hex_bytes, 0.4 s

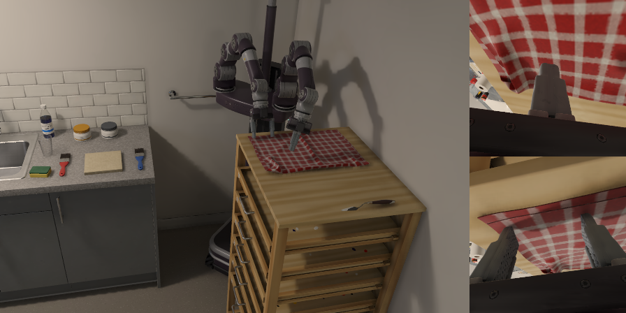R 177 935 1720, 12 84 -52, 98 0 22, 76. L 286 898 1552, -23 91 -35, 97 21 -11, 0. Camera 1334, 3 52 85, 100 -5 0

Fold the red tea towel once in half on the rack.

8058038218008008003928037FF7FD800800800FFF
